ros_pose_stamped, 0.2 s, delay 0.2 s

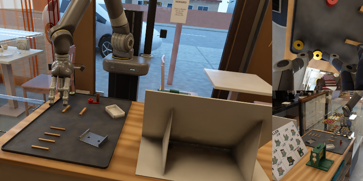R 458 -201 39, 0 0 -100, 98 21 0, 20, tips 0 -23 175, 30 106 171, 0 20 177, -30 109 169. Base. Camera 1291 245 464, -91 -10 -39, -14 99 9
pose: {position: {x: 0.4581, y: -0.2006, z: 0.0390}, orientation: {x: -0.629, y: -0.777, z: 0.001, w: 0.001}}
gripper: {position: 0.0201}
thumb: {thumb_x: 0.0000, thumb_y: -0.0230, thumb_z: 0.1749}
index: {index_x: 0.0303, index_y: 0.1064, index_z: 0.1706}
middle: {middle_x: 0.0000, middle_y: 0.0204, middle_z: 0.1773}
ring: {ring_x: -0.0303, ring_y: 0.1085, ring_z: 0.1693}
base: {forward: 0.0000, left: 0.0000, turn_left: 0.000}

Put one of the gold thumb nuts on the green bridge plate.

pose: {position: {x: 0.4624, y: -0.1341, z: 0.0996}, orientation: {x: -0.474, y: -0.880, z: 0.000, w: 0.000}}
gripper: {position: 0.0051}
thumb: {thumb_x: 0.0000, thumb_y: -0.0126, thumb_z: 0.1714}
index: {index_x: 0.0303, index_y: 0.0980, index_z: 0.1753}
middle: {middle_x: 0.0000, middle_y: 0.0040, middle_z: 0.1708}
ring: {ring_x: -0.0303, ring_y: 0.0988, ring_z: 0.1751}
